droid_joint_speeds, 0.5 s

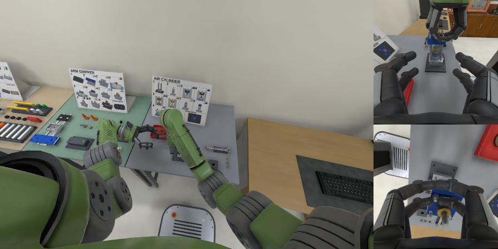R joints -42 24 6 86 112 158 139, 432 123 149, 0 0 -100, 97 25 0, 0, tips 18 -5 128, 18 5 129, -18 11 131, -18 -13 131. L joints 39 17 44 9 134 -165 41, 461 258 160, 0 -97 -26, -100 0 0, 72, tips 18 44 147, 18 -44 147, -18 -43 147, -18 44 146. Torso joints 813. Base. Camera 106 12 830, 58 8 -81, 14 -99 0

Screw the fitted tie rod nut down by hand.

[0.00, 0.00, 0.01, 0.00, -0.01, 0.01, -0.01, 0.88, 0.000, -0.056, 0.031, 0.000, 0.076, 0.051, 0.000, 0.073, 0.052, 0.000, -0.070, 0.051, 0.00, -0.01, 0.01, 0.00, 0.00, 0.00, 0.00, 0.43, 0.000, 0.000, 0.000, 0.000, 0.000, 0.000, 0.000, 0.000, 0.000, 0.000, 0.000, 0.000, 0.000, 0.000, 0.000, 0.000]
